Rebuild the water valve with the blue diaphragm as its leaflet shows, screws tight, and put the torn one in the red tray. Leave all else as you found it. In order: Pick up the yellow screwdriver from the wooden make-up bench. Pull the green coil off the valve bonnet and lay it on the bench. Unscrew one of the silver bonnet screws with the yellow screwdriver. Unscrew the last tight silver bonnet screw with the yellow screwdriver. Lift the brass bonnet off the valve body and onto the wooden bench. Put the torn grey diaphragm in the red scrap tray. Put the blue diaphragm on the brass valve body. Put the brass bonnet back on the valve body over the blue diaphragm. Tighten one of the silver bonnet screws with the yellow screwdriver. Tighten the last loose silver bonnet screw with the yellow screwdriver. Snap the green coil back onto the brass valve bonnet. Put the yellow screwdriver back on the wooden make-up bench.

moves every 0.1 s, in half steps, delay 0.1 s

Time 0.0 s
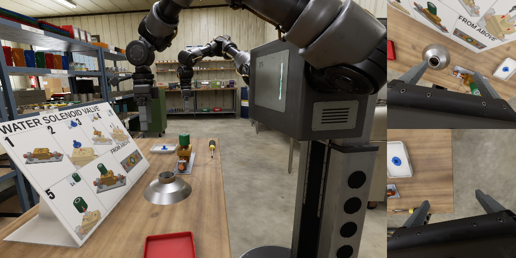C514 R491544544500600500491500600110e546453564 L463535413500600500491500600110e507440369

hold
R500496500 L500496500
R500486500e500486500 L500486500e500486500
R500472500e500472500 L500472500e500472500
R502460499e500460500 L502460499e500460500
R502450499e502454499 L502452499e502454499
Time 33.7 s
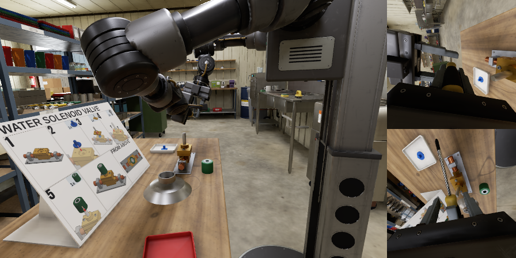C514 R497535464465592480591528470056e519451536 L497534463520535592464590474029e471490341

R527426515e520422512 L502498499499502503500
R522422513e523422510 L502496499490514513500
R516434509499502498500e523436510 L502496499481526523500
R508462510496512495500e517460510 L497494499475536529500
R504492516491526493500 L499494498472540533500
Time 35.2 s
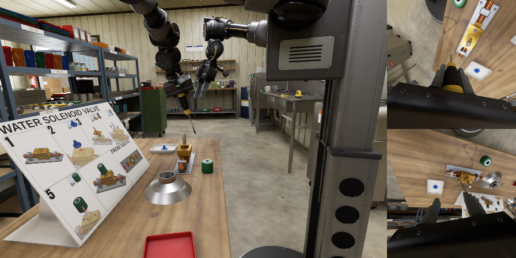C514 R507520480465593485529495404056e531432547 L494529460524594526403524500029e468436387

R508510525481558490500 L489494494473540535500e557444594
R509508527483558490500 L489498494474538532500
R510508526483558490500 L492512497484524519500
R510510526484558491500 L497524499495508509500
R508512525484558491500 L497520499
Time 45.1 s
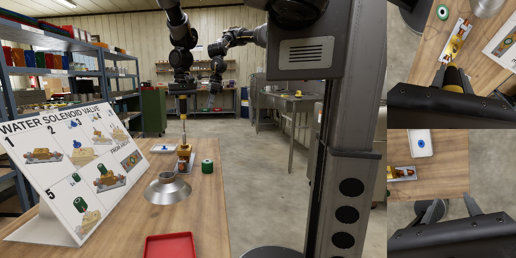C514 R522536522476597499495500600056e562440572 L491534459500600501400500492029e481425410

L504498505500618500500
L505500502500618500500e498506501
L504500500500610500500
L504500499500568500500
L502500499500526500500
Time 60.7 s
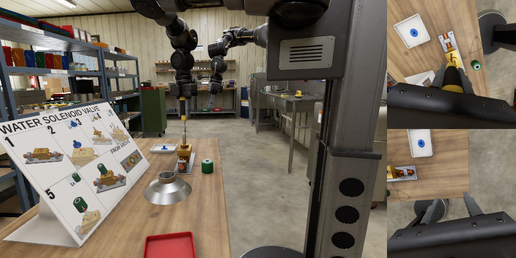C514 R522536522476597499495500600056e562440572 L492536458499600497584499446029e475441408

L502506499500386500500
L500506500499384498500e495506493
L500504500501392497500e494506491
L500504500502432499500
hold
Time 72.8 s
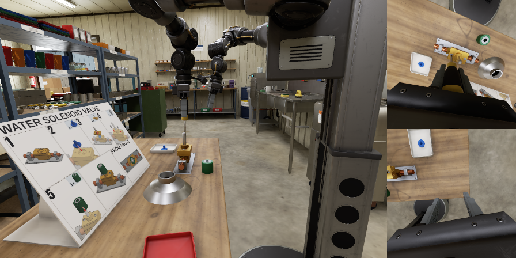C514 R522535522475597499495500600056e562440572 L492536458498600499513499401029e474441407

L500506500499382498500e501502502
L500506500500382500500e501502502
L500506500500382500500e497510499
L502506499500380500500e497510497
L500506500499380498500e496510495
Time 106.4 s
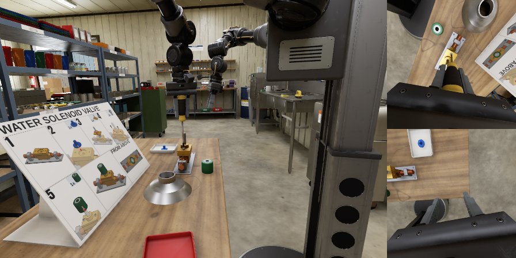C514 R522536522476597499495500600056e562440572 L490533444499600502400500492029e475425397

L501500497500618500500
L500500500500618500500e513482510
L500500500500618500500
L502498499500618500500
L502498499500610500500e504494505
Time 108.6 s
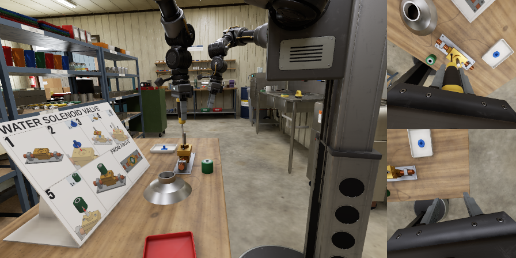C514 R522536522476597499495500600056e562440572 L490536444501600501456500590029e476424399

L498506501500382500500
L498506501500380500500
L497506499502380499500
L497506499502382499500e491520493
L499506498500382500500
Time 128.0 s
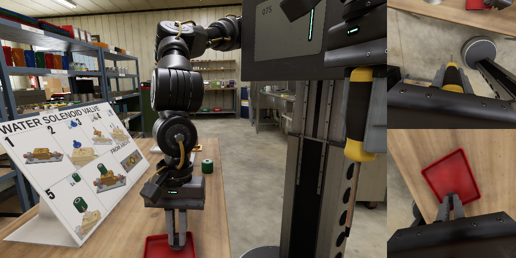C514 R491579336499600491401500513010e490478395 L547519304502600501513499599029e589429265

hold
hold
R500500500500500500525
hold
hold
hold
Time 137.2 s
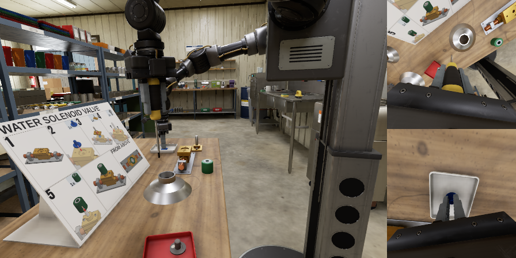C514 R462580494500600500475500597011e510477512 L478519376502600499582499557029e477429320

hold
R500480500
R500458500
R502432499e496444523
R508418493
R519422473500502500500
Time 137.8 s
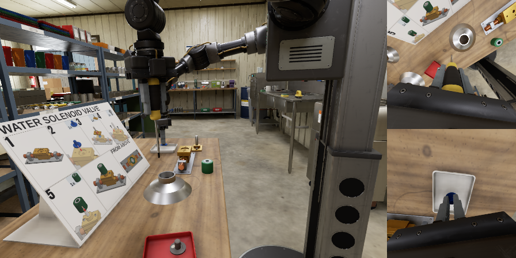C514 R462572494500600500475500597011e510470516 L478519376502600499582499557029e477429320

R534438450
R547466428499504498500
R550488415499506498500
R552498413e487502468
R552500415500504500500e488500464
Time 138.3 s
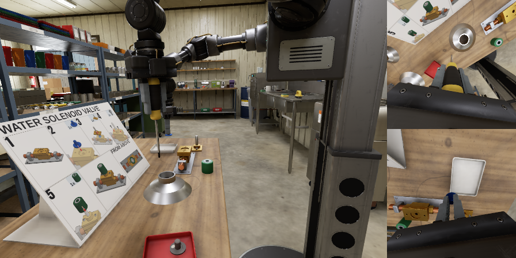C514 R472559479500600500479500598011e510461517 L478519376502600499582499557029e477429320

R555500416500506500500
R555500416499506498500
R551502422499504498500
R545504435
R532510455500502500500
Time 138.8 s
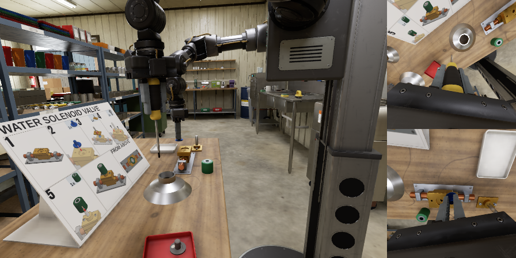C514 R486559457500600500483500598011e507463507 L478519376502600499582499557029e477429320

R518514476
R509510490
hold
hold
hold
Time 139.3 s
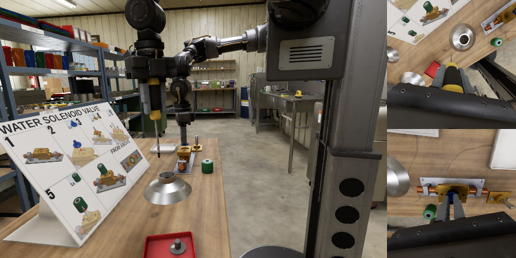C514 R490562450500600500484500599011e506466502 L478519376502600499582499557029e477429320

hold
hold
hold
R501512502
R501524502
R501524502
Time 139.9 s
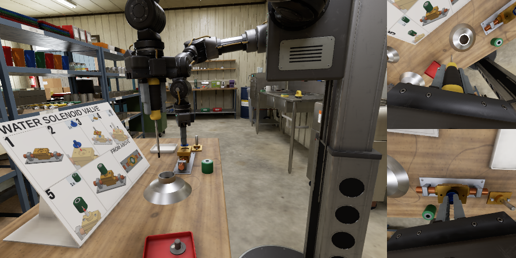C514 R490563451500600500484500599011e506467502 L478519376502600499582499557029e477429320

R499518503
R499514503
R501512502
R500506500
hold
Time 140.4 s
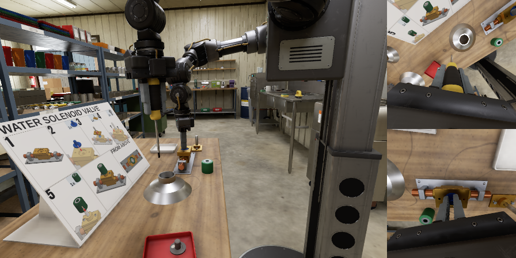C514 R490567451500600500484500599011e507470502 L478519376502600499582499557029e477429320

hold
R500502500500500500527
hold
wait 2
R500500500
hold
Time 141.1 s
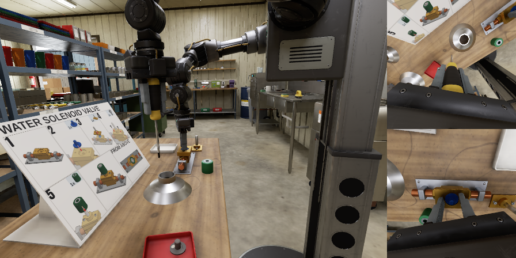C514 R490568451500600500484500599038e507471502 L478519376502600499582499557029e477429320

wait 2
R501478502
R503460507500498500500e499466513
R512464541500488500500e504462542
R524480577500476500500e514472574
R530492598500468500500e523478592
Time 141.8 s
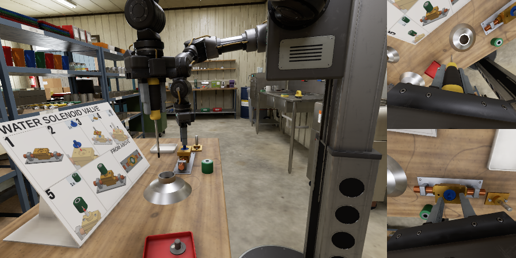C514 R491562454500600500480500598038e507465506 L477519376502600499582499557029e477429320

R531496606500466500500
R532502608499468498500
R532504601499468498500
R528508592500472500500
R525510578500478500500e538490563
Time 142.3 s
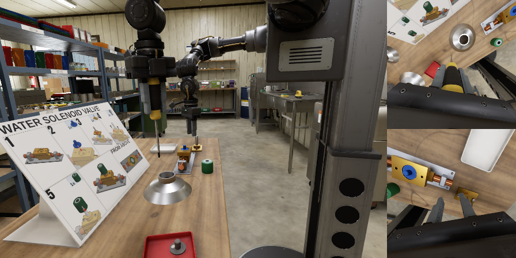C514 R499561482500600500452500588038e516462531 L478519376502600499582499557029e477430320

R518516557502488499500e528498543
R511518532e518512525
R505514513500500500500e508512510
R500506504500500500500
hold
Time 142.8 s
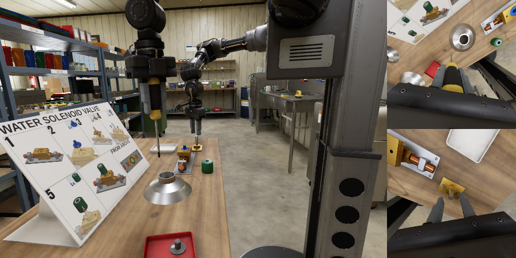C514 R503565495500600500443500582038e523462542 L478519376502600499582499557029e477429320

hold
hold
hold
hold
R502514499
R504530499
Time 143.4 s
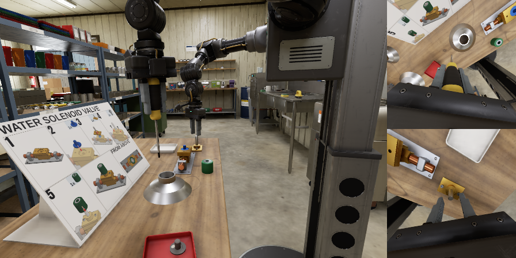C514 R503565495500600500443500582038e523462542 L478519376502600499582499557029e477429320

R506542500
R505548502
R503540503
R503528501
R500514500
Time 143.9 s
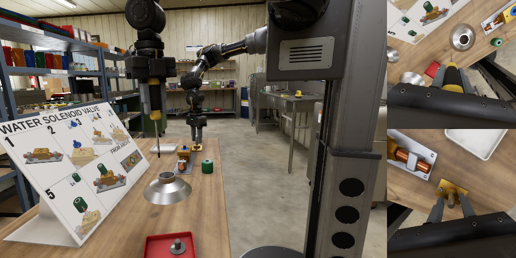C514 R504575495500600500443500582038e523470541 L478519376502600499582499557029e477429320

hold
hold
hold
R500500500500500500462
hold
hold
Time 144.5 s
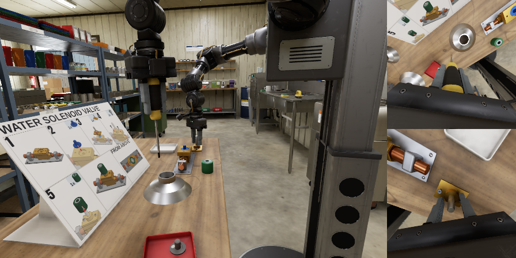C514 R504577495500600500443500582032e523472541 L478519376502600499582499557029e477429320

hold
hold
hold
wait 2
R502490499
R502476499
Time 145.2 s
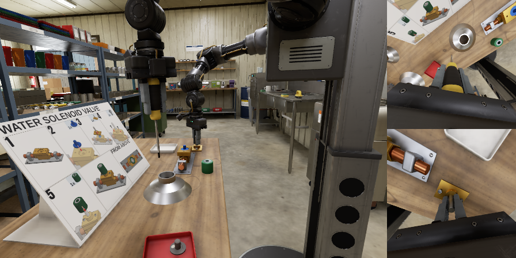C514 R504577495500600500443500582014e523472541 L478519376502600499582499557029e477429320

R501454497e495458504
R500430496
R498406494
R496398489
R488414459
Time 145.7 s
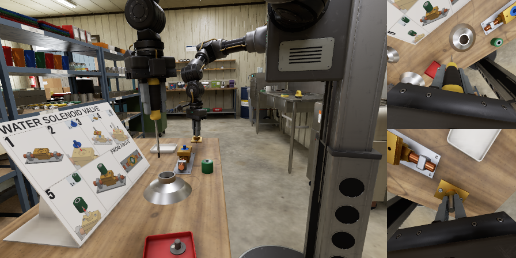C514 R504563494500600500443500582014e523461542 L478519376502600499582499557029e477429320

R479442426
R472468401e450480417
R465488391e448496402
R465498391e454504400
R470502398e463508401
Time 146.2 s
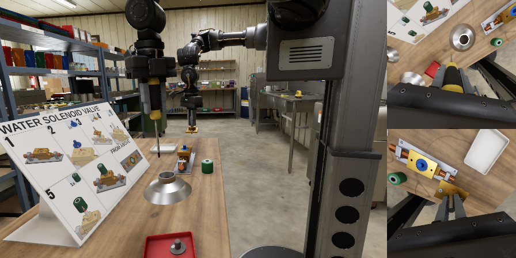C514 R498550475500600500443500582014e513452526 L477519376502600499582499557029e477429320

R475508409e472514412
R480516422e478518427
R485520446e486518448
R491518471
R496512489
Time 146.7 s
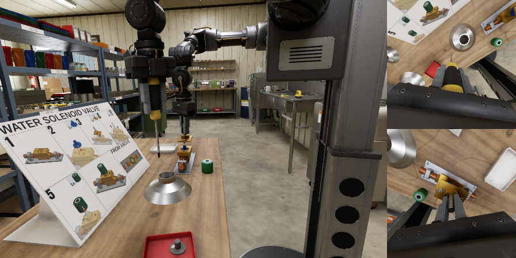C514 R492553452500600500443500582014e506456504 L478519376502600499582499557029e477429320

hold
hold
hold
hold
hold
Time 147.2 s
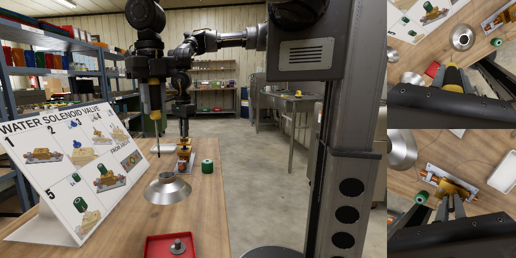C514 R491555451500600500443500582014e506457503 L478519376502600499582499557029e477429320

hold
hold
hold
R500508500
R500520500
R501522502
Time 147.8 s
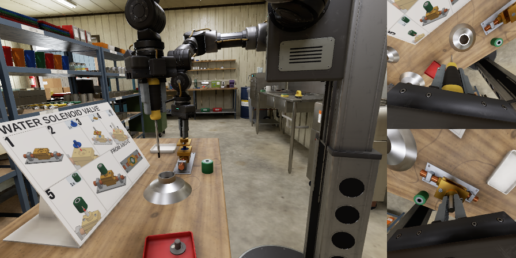C514 R491556451500600500443500582014e506458503 L478519376502600499582499557029e477429320

R501520502
R503516501
R502512499
R500508500
R500508500
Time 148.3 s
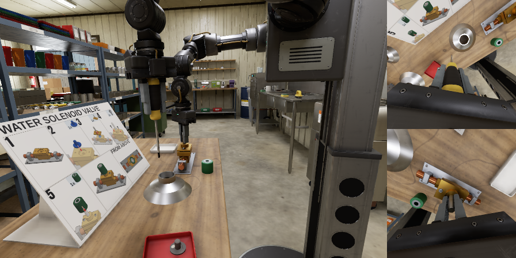C514 R491561451500600500443500582014e506462502 L478519376502600499582499557029e477429320

hold
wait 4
R500504500500500500524
hold
hold
hold
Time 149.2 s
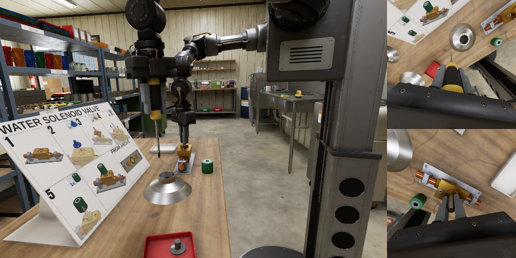C514 R491562451500600500443500582014e506463502 L478519376502600499582499557029e477429320

R500500500
hold
hold
hold
hold
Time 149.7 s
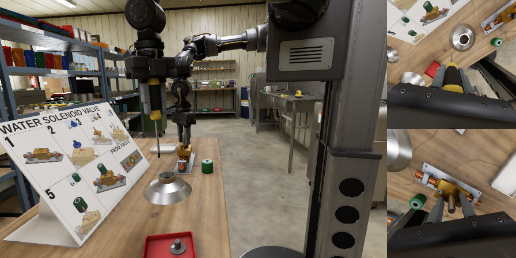C514 R491562451500600500443500582038e506463502 L478519376502600499582499557029e477429320

R501480502
R501456502
R499430503e500446511
R502414510500502500500e504432520
R513418533499508503500e512436542
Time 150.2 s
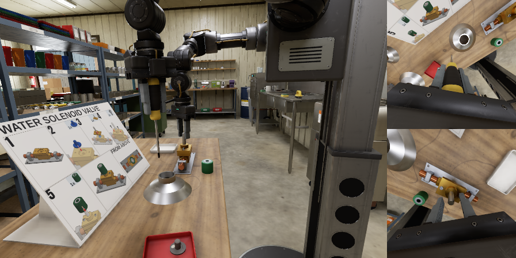C514 R491554451500600500443500582038e506457503 L478519376502600499582499557029e477430320

R525436559498514507500 L501500504500502500500
R539462581497520508500 L506500521500512500500e492486523
R543482593497522508500 L510500541500524500500e485472549
R545492598497520508500 L514504568498530501500e473474579
R543496597497520508500 L518508590498530501500e466486604
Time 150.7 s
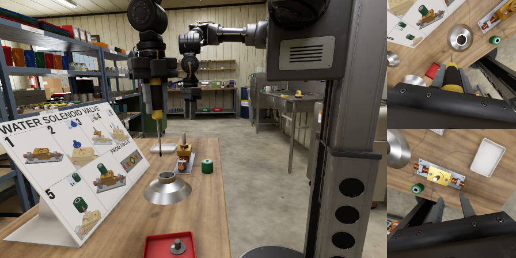C514 R498539467494600499455498589038e512445523 L479519380502600499587499550029e476427325

R542496595497522510500 L519510602500530500500e466496615
R542496595497522510500 L519510602503530501500e475500611
R545494596497520508500 L518510598503530501500e483502608
R545494596497520508500 L515508597502530499500e490504605
R544494594497522508500 L515508597500528500500e496506605
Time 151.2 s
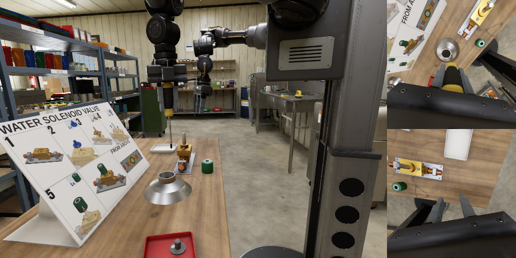C514 R509538494485599497473498596038e530445550 L483522406501600498597500523029e468425354

R542494591497522508500 L516510601500530500500e502510607
R537494582499518509500 L518514598500530500500e506512603
R532494571498516507500 L516518595503530501500e512512596
R525496552498512505500 L515526582503530501500
R517496532499508503500 L511532565502530499500
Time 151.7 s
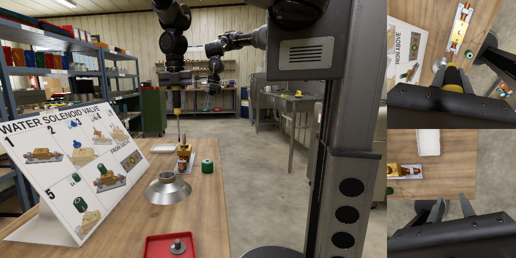C514 R520536517477597498491500600038e557447570 L488525433501600498600499496029e469427382

R508498516 L507532545502530499500
L503524525501526502500
L500512511501516502500
hold
hold
